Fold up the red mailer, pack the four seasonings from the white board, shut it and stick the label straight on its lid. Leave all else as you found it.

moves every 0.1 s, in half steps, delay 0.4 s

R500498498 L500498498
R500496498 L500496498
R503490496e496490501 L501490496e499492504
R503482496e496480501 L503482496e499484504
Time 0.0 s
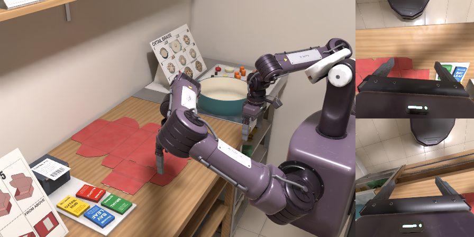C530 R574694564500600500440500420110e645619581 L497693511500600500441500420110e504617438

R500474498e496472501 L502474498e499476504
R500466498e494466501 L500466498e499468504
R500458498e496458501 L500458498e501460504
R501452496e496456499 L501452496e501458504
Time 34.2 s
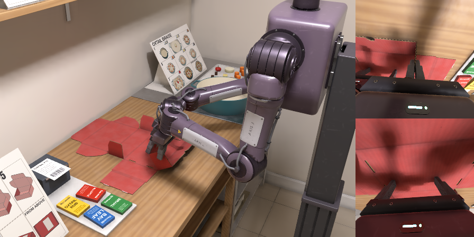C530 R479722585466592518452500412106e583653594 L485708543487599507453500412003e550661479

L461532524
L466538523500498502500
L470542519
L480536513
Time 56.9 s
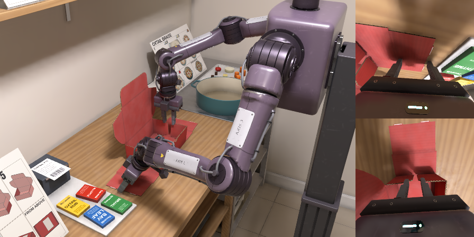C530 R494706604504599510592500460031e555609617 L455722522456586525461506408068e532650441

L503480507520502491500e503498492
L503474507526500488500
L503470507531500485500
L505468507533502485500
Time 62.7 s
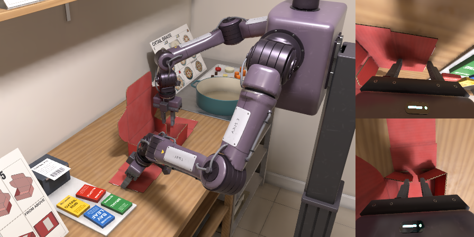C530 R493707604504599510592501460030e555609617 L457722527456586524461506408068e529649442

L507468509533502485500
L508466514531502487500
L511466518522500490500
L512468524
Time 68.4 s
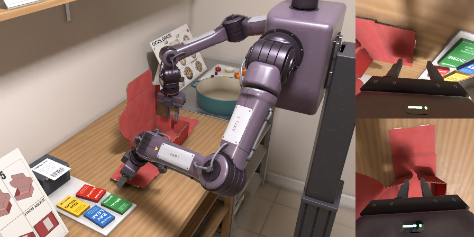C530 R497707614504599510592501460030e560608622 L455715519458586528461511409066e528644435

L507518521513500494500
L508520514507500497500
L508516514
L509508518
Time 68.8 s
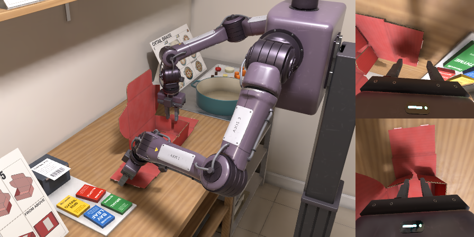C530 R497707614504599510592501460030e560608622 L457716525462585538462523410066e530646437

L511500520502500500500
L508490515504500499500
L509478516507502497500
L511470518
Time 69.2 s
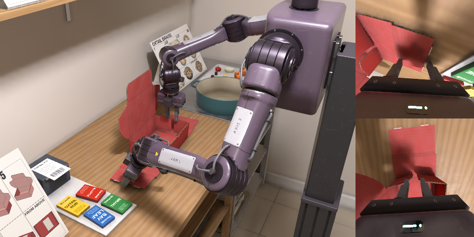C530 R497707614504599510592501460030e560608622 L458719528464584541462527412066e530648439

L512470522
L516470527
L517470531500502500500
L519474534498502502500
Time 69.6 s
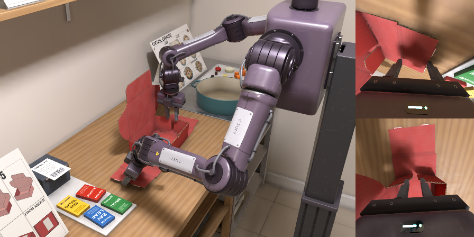C530 R497707613504599511592501460030e560608622 L458718529464583543463529412068e530648439

L519476534493500503500
L517480531491500505500
L517484533489502504470
L517492533487500506500
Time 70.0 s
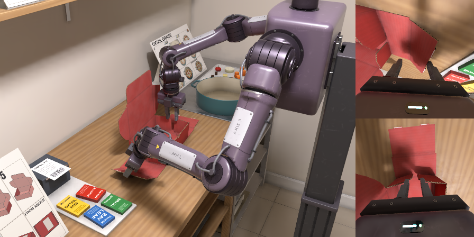C530 R497707613504599510592501460030e560608623 L460711533464583542462528412067e530648440

L517496531487500506500
L514506525
L511518518500500500500
L512526522504500499500
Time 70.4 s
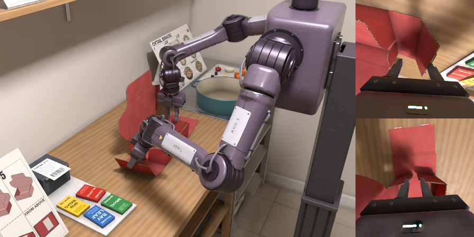C530 R497707614504599510592501460030e560608623 L463707540461585536461521410066e528650444

L512528522502500498493
L493514481496500501500e489492492
L472500438489500504500
L476496449491502505500
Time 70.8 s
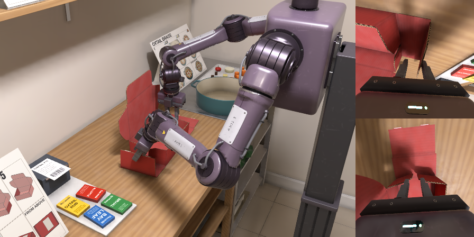C530 R497707614504599510592501460030e560608623 L465709545459586532461515409037e527651449

hold
L500498498500500500500
L502498502500500500470
hold
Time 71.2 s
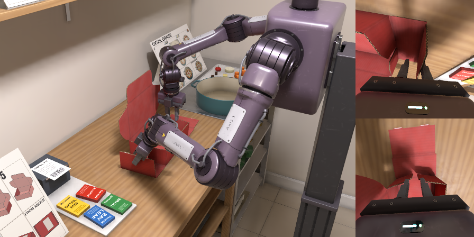C530 R497707614504599510592501460030e560608623 L463711541458586529461512409030e526649446

hold
hold
hold
hold
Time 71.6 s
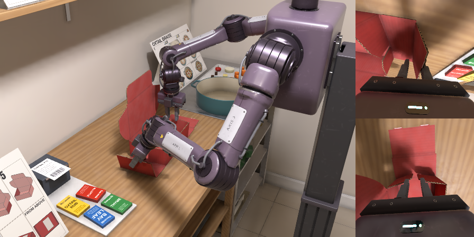C530 R497707614504599510592500460030e560608623 L462711538458586528460510409030e525649445

L499500496
hold
hold
hold
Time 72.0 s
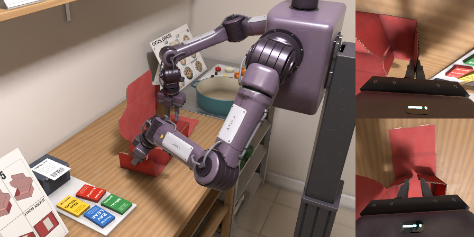C530 R497707614504599510592500460030e560608623 L462711539458586529460511409003e525649445

R505514493 L504484501491498505500
R506514491 L509466508483498507500
R504512489 L511454520480498509500
R504512489 L515452529480500509500
R502512488 L519452542480500509500
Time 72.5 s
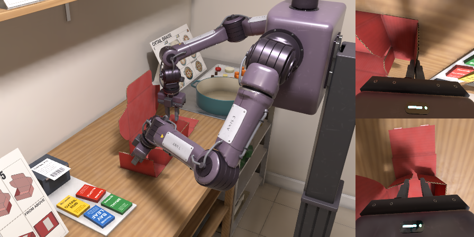C530 R497707614504599510592500460030e560608623 L463710539458586528460510409003e526649445

R504510490 L524456553480500509500
L526464559480500509500
R507512497 L525472559482500509540
L518484540491500505540
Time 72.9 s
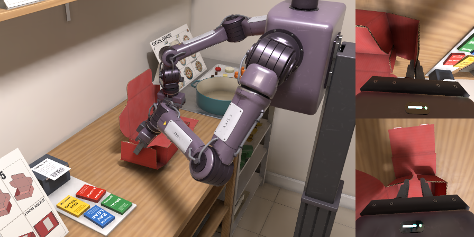C530 R497707613504599511592500460030e559608622 L465701543451586513461492408003e523650451

L508494515500500500540
L502500502502500500540
L500500500502500500540
L502500500502500500540
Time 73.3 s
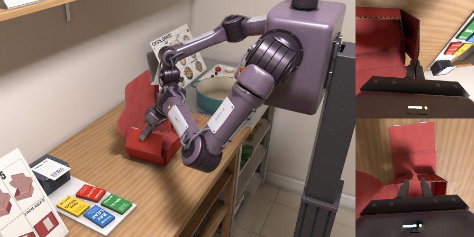C530 R496706612504599510592500460031e559608622 L470693555445584499462475411003e517650468

L502500500502500500540
L502500500500500500540
L502500500500500500540
L500500500500500500527
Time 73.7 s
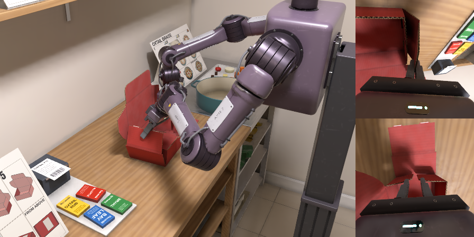C530 R496706612504599510592500460031e559608622 L470693555446584500462475411004e517650468

hold
hold
L502498500
hold
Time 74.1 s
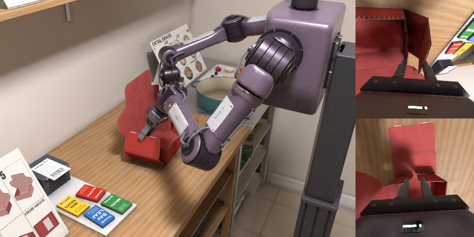C530 R496706612504599510592500460031e559608622 L470693555446584500462475411044e517650468

L499498494504500499500
L487486469517500493500
L474474441529500487500
L467476421533500485500
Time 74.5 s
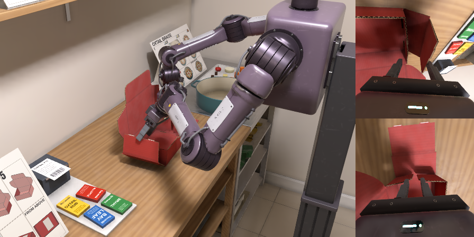C530 R496706612504599510592500460031e559608622 L470693555446584500462475411067e517650468

L464484415529500487500e593532475
L462496414522500492500e574522494
L462508414517500493500e552514503
L463518417515498492500e536508504
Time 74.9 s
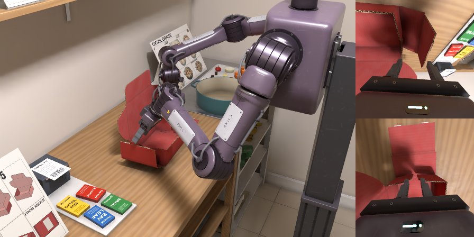C530 R496706612504599510592500460031e559608622 L466690546452586513461492408067e525653460

L466530425515498492500e519502497
L479556456513500494500e510498477
L494574485509500497500
L501550496
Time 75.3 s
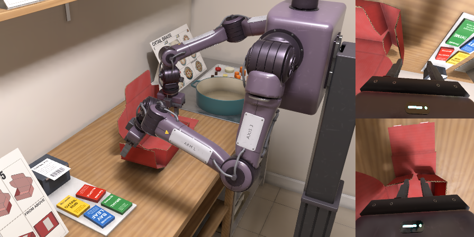C530 R496706612504599510592500460031e559608622 L458690527458586529461511409067e544659458

L502516500500498500500
hold
hold
hold
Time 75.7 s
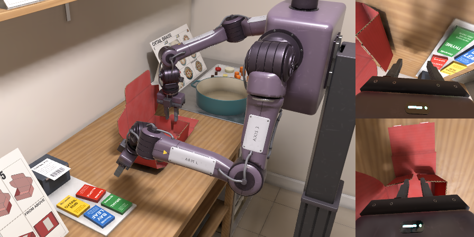C530 R496706612504599510592500460031e559608622 L454703518461585536461520410067e548659453

hold
L510524522502500500500
L519546546504500499500
L525536555504500499500
L528512560504500499500
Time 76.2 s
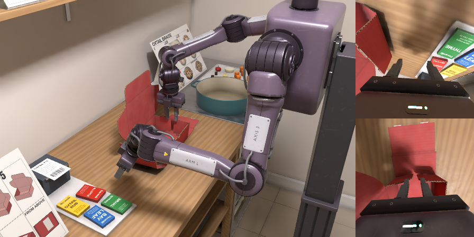C530 R496706612504599510592500460031e559608622 L454703518461585536462520410067e548659453

L529486558507500497500
L526468553509500497500
L526466553509500495500
L525474555511500494500
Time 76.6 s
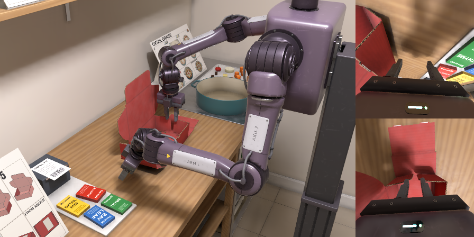C530 R496706612504599510592500460031e559608622 L458710528462584538462523410067e549659455

L525484555513500496500
L524490551513500496500
L523498544511502494500
L522504540511502494500
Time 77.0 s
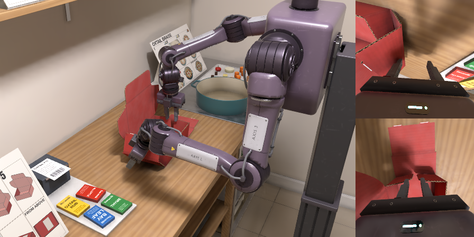C530 R496706612504599510592500460031e559608622 L462705538464583543463529412066e550660459

L517508533513500494500
L515506529511500496500
L518500538502500500500
L522496548493500503500
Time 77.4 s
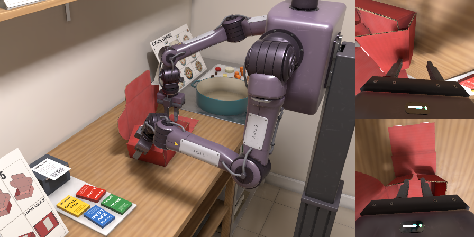C530 R496706612504599510592500460031e559608622 L468703551468580551464540416066e553661466

L517498533493500503500
L506498511
hold
L502500498500500500476
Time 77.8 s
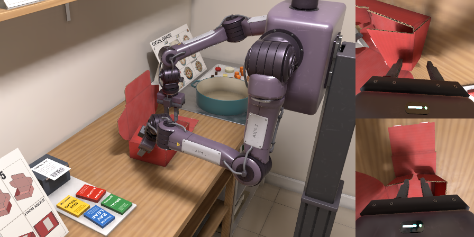C530 R496706612504599510592500460031e559608622 L471704559469578555465544417066e553662469

L502500500
hold
hold
hold
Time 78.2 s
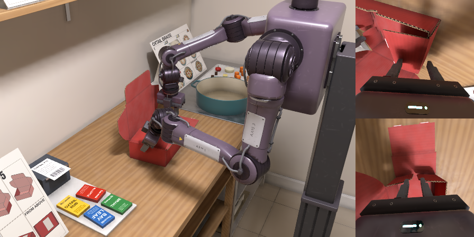C530 R496706612504599510592500460031e559608622 L473704562468578553464542417067e552662469

hold
hold
hold
L501512504487500506500
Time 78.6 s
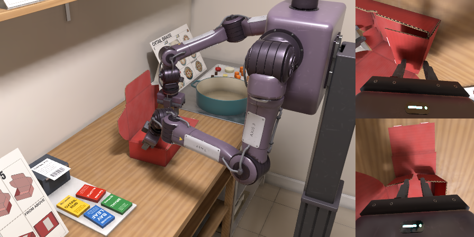C530 R496706612504599510592500460031e559608622 L473704562468579553465542416044e552662469

L503526507471500513500
L505540509465500514500
L507552507463500514490
L507556505463502514500
L508554503467502513490
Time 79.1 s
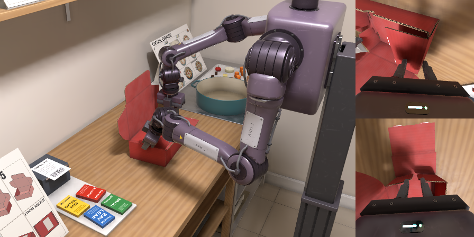C530 R496706612504599510592501460031e559608622 L472705562464582545463531413043e547661467

L502540498481500507500
L503522494491500503475
L500512490
L496510485
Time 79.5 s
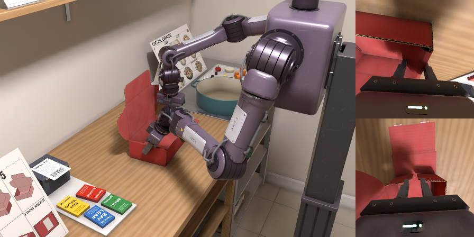C530 R496706612504599510592500460030e559608622 L473713563455586524461506408044e535658467

L493508483500500500500
L493508483
L493508481498498500473
L494512487496498501490
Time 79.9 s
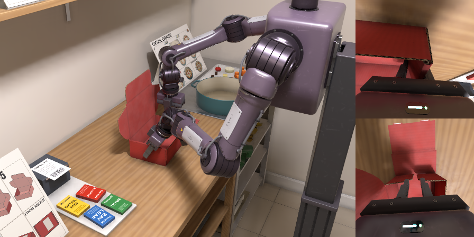C530 R496706612504599510592501460030e559609622 L473718562454587519461499408034e531657468

L497522491494500501492
L498530498496500499500
L496538497
L496544497
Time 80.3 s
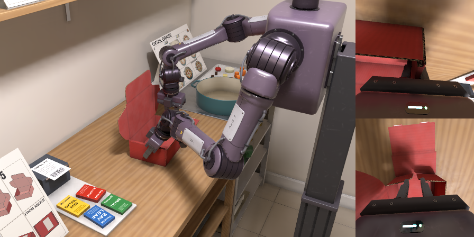C530 R497706612504599510592501460031e559608622 L472718560454586521461502408014e533657466

L492528499
L494528497500498502508
hold
hold
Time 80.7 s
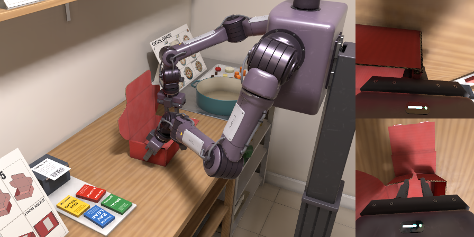C530 R497706612504599510592501460031e559609621 L472720559454587520460500408012e532657467

L492528497499498504500
L492526497
L492518499
L490512498
